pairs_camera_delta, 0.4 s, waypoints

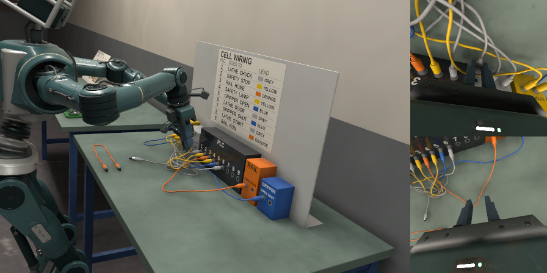R -58 9 1216, 17 89 42, 46 31 -83, 28. L -77 56 1587, 18 89 43, -46 -31 83, 14. Base. Camera 572, 11 -95 -29

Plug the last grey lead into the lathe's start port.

R: position x=+0 y=+0 z=+0 | L: position x=-7 y=+0 z=-4 rotation rx=-0.1 ry=-0.1 rz=+0.0 grip=-14 | base forward=+0 left=+0 turn_left=+0.0
